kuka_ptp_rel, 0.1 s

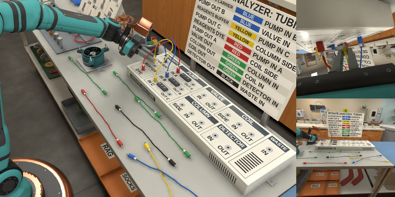R joints -12 9 110 -75 65 112, 783 -43 100, 43 -80 -41, 88 47 0, 14. Camera 105 -848 769, 48 59 -65, 78 -63 0

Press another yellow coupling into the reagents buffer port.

GRIP(0.0)
